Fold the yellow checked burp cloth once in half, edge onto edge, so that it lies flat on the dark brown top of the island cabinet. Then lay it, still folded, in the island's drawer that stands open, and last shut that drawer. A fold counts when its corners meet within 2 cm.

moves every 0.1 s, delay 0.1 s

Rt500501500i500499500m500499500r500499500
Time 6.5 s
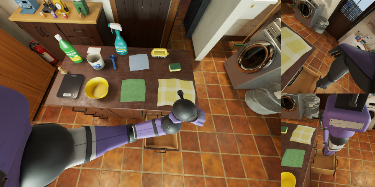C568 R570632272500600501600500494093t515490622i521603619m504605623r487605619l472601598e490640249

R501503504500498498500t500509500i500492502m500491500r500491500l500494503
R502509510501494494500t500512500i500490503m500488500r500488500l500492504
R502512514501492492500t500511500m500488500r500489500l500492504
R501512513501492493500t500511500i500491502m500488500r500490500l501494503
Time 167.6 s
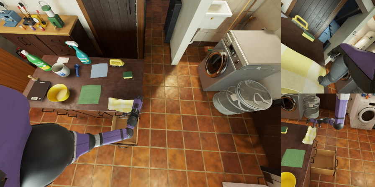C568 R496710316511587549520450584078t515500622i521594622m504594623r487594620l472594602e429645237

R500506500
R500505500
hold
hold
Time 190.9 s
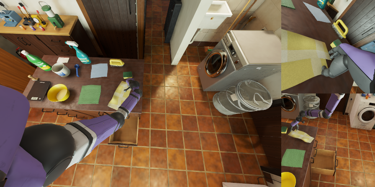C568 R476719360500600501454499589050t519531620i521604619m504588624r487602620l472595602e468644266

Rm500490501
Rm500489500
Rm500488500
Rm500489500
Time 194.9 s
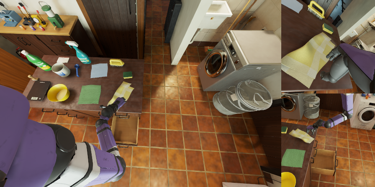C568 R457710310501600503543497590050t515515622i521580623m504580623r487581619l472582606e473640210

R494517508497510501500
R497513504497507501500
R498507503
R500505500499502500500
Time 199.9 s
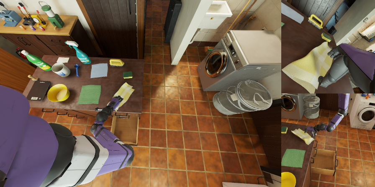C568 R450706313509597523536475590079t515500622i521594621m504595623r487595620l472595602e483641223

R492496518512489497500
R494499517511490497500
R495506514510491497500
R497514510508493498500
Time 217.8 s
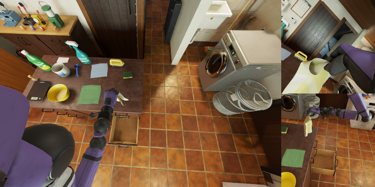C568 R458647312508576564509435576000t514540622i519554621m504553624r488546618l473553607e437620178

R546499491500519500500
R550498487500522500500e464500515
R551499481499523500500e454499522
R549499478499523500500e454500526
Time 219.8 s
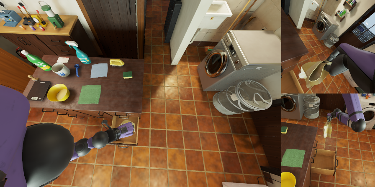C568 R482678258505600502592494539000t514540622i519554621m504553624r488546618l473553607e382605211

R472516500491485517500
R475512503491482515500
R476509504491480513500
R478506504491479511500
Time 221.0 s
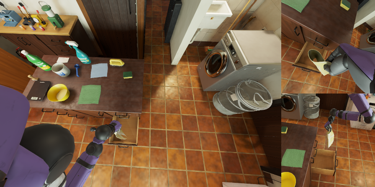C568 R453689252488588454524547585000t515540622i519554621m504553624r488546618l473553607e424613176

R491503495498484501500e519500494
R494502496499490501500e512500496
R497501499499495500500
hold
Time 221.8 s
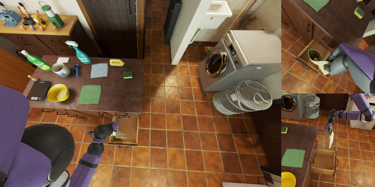C568 R450690250497587450505550587000t515540622i519554621m504553624r488546618l473553607e432614173

Re506499498
hold
hold
hold
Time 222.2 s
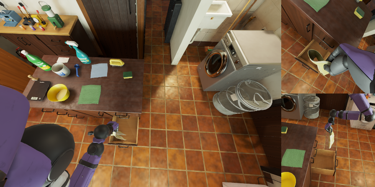C568 R450690250497587450505550587000t515540622i519554621m504553624r488546618l473553607e432614173

hold
hold
hold
hold
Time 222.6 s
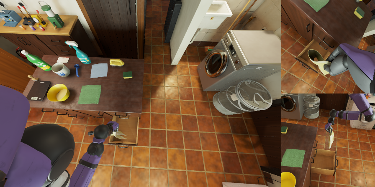C568 R450690250497587450505550587000t515540622i519554621m504553624r488546618l473553607e432614173

hold
hold
hold
hold
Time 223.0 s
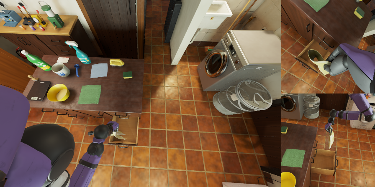C568 R450690250497587450505550587000t515540622i519554621m504553624r488546618l473553607e432614173

hold
hold
hold
hold
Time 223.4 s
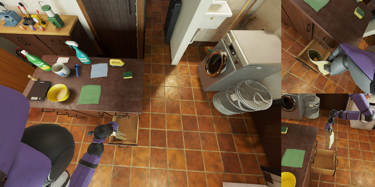C568 R450690250497587450505550587000t515540622i519554621m504553624r488546618l473553607e432614173

hold
hold
hold
hold
R500501500
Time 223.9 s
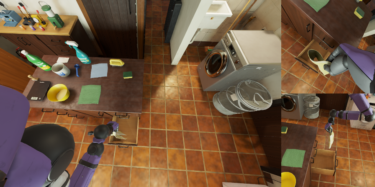C568 R450690250497587450505550587000t515540622i519554621m504553624r488546618l473553607e432614173

R500504500e500504500
R500508500e501509500
R500511500e501512500
R500514500e500515500
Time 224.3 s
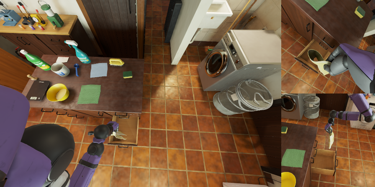C568 R450690250497587450505550587000t515540622i519554621m504553624r488546618l473553607e432614173

R500517500e500518500
R500521500e500521500
R500523500e500522500
R500526500e499523501
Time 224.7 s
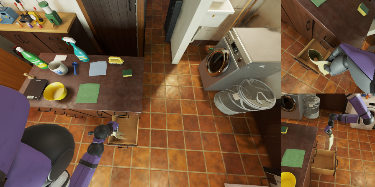C568 R451690250497587450505550587000t515540622i519554621m504553624r488546618l473553607e432614173

R500527500e499523501
R499524500e500522501
R500522500e500521500
R500520500e500521500
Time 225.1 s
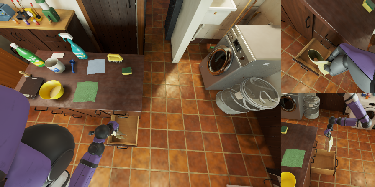C568 R450691250497587450505550587000t515540622i519554621m504553624r488546618l473553607e432614174

R500522500e500522500
R500522500e500522500
R500521500e500521500
R500521500e500521500
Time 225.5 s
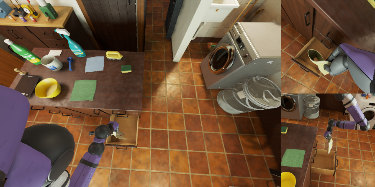C568 R451691250497587450505550587000t515540622i519554621m504553624r488546618l473553607e432614174

R500521500e500521500
R500520500e500521500
R500521500e500521500
R499522500e500521500
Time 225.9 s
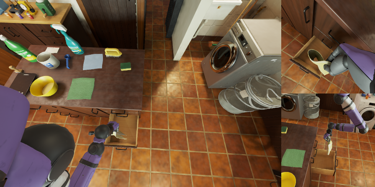C568 R451691250497587450505550587000t515540622i519554621m504553624r488546618l473553607e432613174

R499521500e500521500
R500520500e500521500
R500522500e500521500
R500520500e501521500
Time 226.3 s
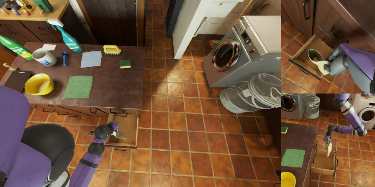C568 R450691250497587450505550587000t515540622i519554621m504553624r488546618l473553607e432613174

R500521500e500521500
R500521500e500521500
R500521500e500521500
R500520500e500521500
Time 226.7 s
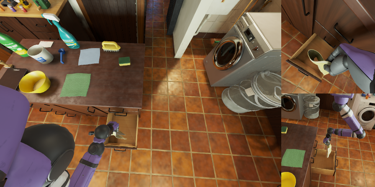C568 R450691250497587450505550587000t515540622i519554621m504553624r488546618l473553607e432613174

R500522500e500522500
R500523500e500522500
R500522500e500522500
R500521500e500522500
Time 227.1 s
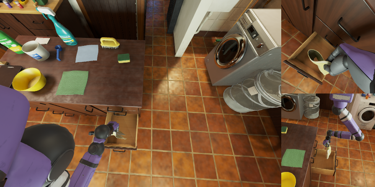C568 R451691250497587450505550587000t515540622i519554621m504553624r488546618l473553607e432613174

R500521500e500522500
R500522500e500522500
R500523500e500522500
R499522500e500522500
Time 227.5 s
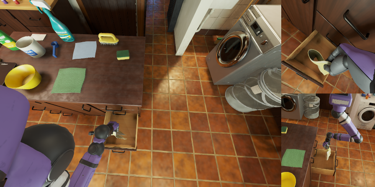C568 R451691250497587450505550587000t515540622i519554621m504553624r488546618l473553607e432613173

R500522500e500522500
R500522500e500522500
R500522500e500522500
R500522500e500522500
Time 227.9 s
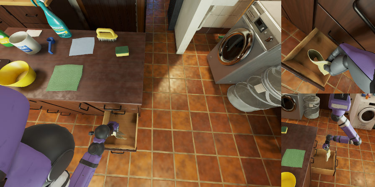C568 R450691250497587450505550587000t515540622i519554621m504553624r488546618l473553607e432613173

R500522500e500522500
R500521500e501522500
R500520500e501522500
R500517500e501521499
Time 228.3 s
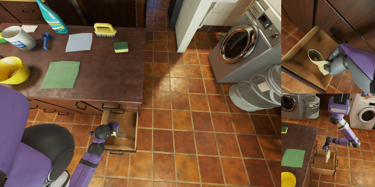C568 R451691250497587450505550587000t515540622i519554621m504553624r488546618l473553607e432614173

R499514500e501518499
R499511500e500513499
R500508500e500508500
hold
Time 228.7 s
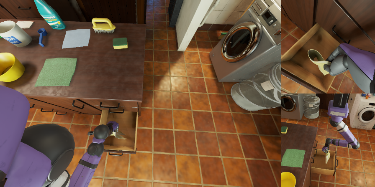C568 R450689250497587450505550586000t515540622i519554621m504553624r488546618l473553607e432613173

hold
hold
hold
hold
hold
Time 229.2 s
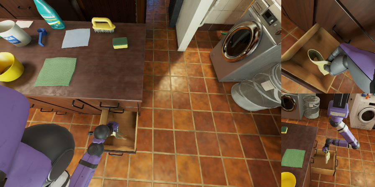C568 R450689250497587450505550586000t515540622i519554621m504553624r488546618l473553607e432614173

hold
R500502494498498500500e520499493
R500503487496496500500e545497487
R501504477493494500500e549493485
R499505470492492500500e549489487
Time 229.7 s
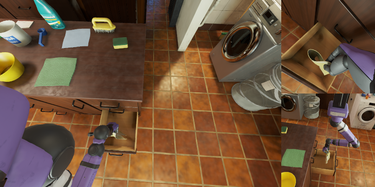C568 R450690247498585448503552585000t515540622i519554621m504553624r488546618l473553607e441613170

R499506466490490500500e545488489
R505506464490489499500e537488492
R508505466491491499500e518487492
R508505469491492499500e507490493
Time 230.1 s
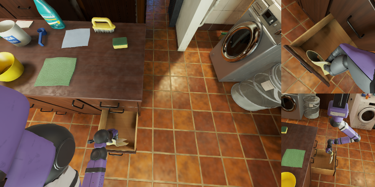C568 R452692232508577436491564576000t515540622i519554621m504553624r488546618l473553607e460607165

R508504475493493499500e503492495
R508503484495495499500e504495497
R505501492
hold
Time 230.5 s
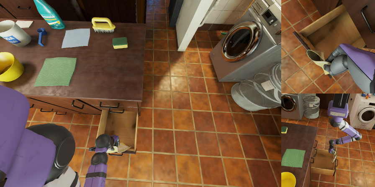C568 R455693223514571431486570570000t515540622i519554621m504553624r488546618l473553607e461604163

hold
hold
hold
hold
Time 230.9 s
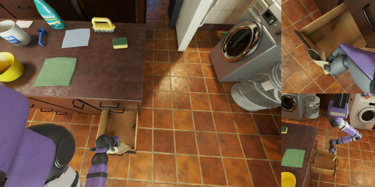C568 R456693222514571431486571569000t515540622i519554621m504553624r488546618l473553607e463604163

hold
hold
hold
hold
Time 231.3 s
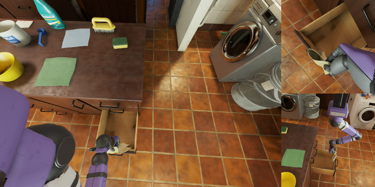C568 R456693222514571431486571569000t515540622i519554621m504553624r488546618l473553607e463604163

hold
hold
hold
R497506516502500501500
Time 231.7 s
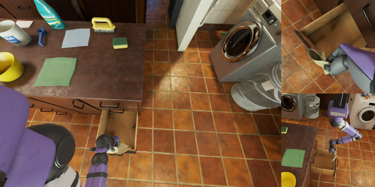C568 R456693222514571431486571569000t515540622i519554621m504553624r488546618l473553607e463604163

R494514533504501501500
R489521551507502501500
R490527558509502501500
R489532558511502502500
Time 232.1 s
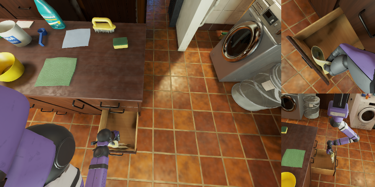C568 R453699234513574434486567573000t515540622i519554621m504553624r488546618l473553607e461614170

R487538554512502503500
R491547544514502503500
R494555537515503502500
R495557534516503502500
